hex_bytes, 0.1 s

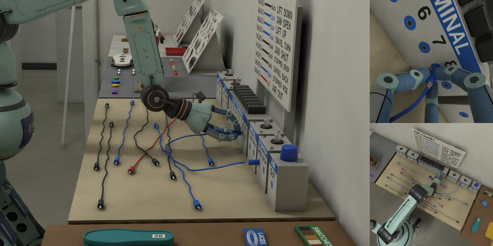R 150 510 1689, 90 42 13, 33 -45 -83, 8, tips 0 -11 146, 11 6 145, -10 6 146. Base. Camera 1344, 1 28 96, 100 -2 0

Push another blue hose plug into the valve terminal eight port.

7FC7FA811800800800EDB800800800800800800800800800800800800
